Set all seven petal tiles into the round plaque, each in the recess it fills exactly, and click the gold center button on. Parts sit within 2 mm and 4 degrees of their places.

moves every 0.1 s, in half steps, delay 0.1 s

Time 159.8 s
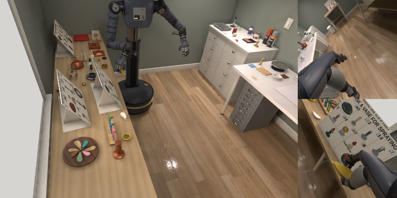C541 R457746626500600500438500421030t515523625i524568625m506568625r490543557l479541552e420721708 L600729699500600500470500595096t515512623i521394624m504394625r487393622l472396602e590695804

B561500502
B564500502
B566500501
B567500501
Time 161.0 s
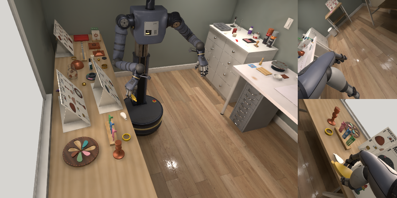C541 R485747543500600500440500420030t515523625i524568625m506568625r490543557l479541552e448721621 L627729618500600500469500595096t515512623i521394624m504394625r487393622l472396602e617695720

B574500502
B574500502
B574500502
B573500502
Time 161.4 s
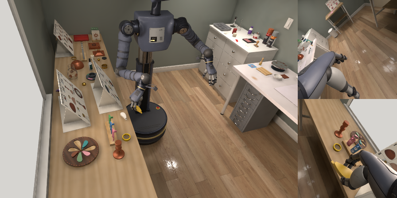C541 R498747508500600500440500420030t515523625i524568625m506568625r490543557l479541552e459721589 L639729583500600500468500595096t515512623i521394624m504394625r487393622l472396602e627695689

B572500502
B571500502
B570500501
B568500501
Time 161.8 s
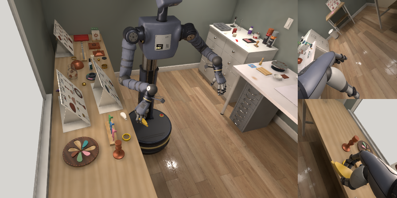C541 R508747477500600500440500420030t515523625i524568625m506568625r490543557l479541552e470721559 L650729553500600500468500595096t515512623i521394624m504394625r487393622l472396602e637695659

B566500502
B564500502
B562500502
B559500501
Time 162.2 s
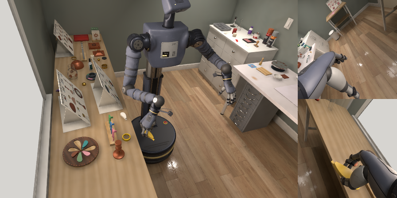C541 R517747453500600500441500419030t515523625i524568625m506568625r490543557l479541552e479721531 L658729530500600500468500595096t515512623i521394624m504394625r487393622l472396602e646695632

B557500501
B554500501
B551500501
B548500501
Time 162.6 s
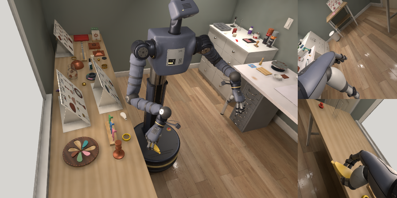C541 R527747426500600501441500419030t515523625i524568625m506568625r490543557l479541552e488721506 L667729503500600500467500594096t515512623i521394624m504394625r487393622l472396602e654695608

B545500501
B541500501
B538500501
B535500501
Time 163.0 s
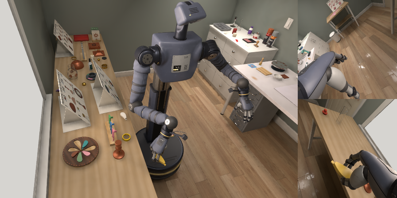C541 R534747408500600501441500419030t515523625i524568625m506568625r490543557l479541552e495721487 L674729485500600500467500594096t515512623i521394624m504394625r487393622l472396602e661695590

B531500501
B527500501
B523500501
B519500500
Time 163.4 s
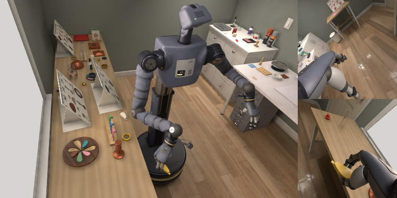C541 R538747397500600501441500419030t515523625i524568625m506568625r490543557l479541552e499721474 L678729474500600500467500594096t515512623i521394624m504394625r487393622l472396602e665695577

B515500500
B511500500
B506500500
B503500499
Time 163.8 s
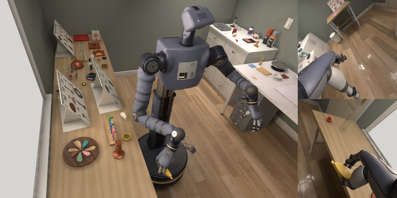C541 R541747390500600501442500419030t515523625i524568625m506568625r490543557l479541552e502721467 L681729468500600500467500594096t515512623i521394624m504394625r487393622l472396602e668695570

hold
hold
hold
hold
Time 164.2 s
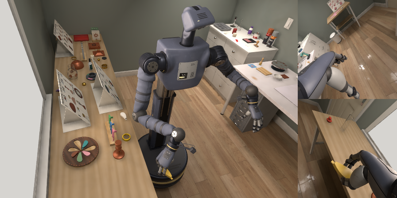C541 R541747390500600500442500419030t515523625i524568625m506568625r490543557l479541552e502721467 L681729468500600500467500594096t515512623i521394624m504394625r487393622l472396602e668695569

R490500502
R476498503
R454498505
R435500509500502500500
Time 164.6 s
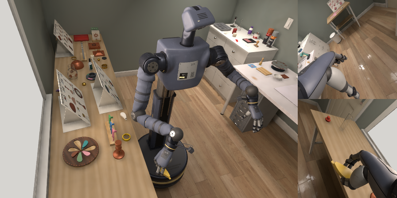C541 R537746390500600500442500419030t515523625i524568625m506568625r490543557l479541552e500721467 L681729468500600500467500594096t515512623i521394624m504394625r487393622l472396602e668695569

R418504509
R411508506500502500500
R408508511e431486533
R407506515500502500500
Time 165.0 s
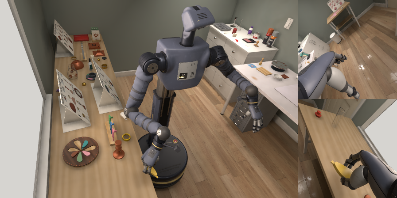C541 R519748392500600501440500420029t515523625i524568625m506568625r490543557l479541552e488720474 L681729468500600500467500594096t515512623i521394624m504394625r487393622l472396602e668695569

R405502513
R404500511500502500500
R406500511
R410502510500502500500e444472536
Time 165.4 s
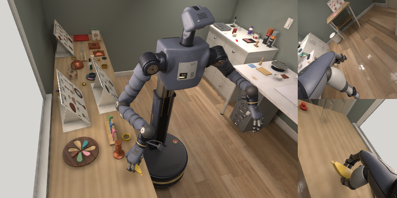C541 R498748395500600501439501421029t515523625i524568625m506568625r490543557l479541552e474716482 L681729468500600500467500594096t515512623i521394624m504394625r487393622l472396602e668695569

R408502511
R407502513500504502500
R407502513
R409502513
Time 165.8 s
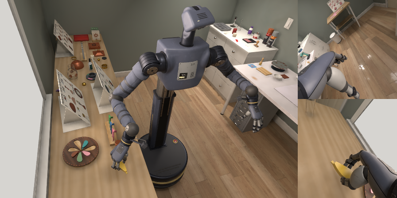C541 R477749397500600501438500422029t515523625i524568625m506568625r490543557l479541552e463710490 L681729468500600500467500594096t515512623i521394624m504394625r487393622l472396602e668695569

R409504515498502500500e462468534
R409504517
R411506526500502500500
R414508536500504500500
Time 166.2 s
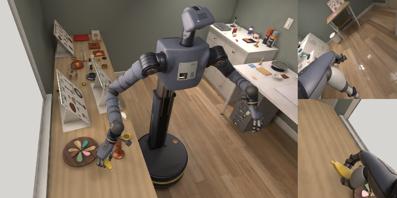C541 R457750400500600500437500422029t515523625i524568625m506568625r490543557l479541552e455703498 L681729468500600500467500594096t515512623i521394624m504394625r487393622l472396602e668695569

R417510546
R423512553500502500500
R429518560500504500500
R434522565e497474556
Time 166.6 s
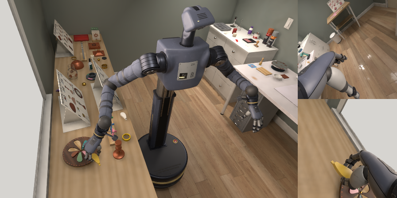C541 R439752411500600500435500424029t515523625i524568625m506568625r490543557l479541552e451697509 L681729468500600500467500594096t515512623i521394624m504394625r487393622l472396602e668695569

R434520567500504502500
R436516564500504502500
R438516564500504500500
R435516562
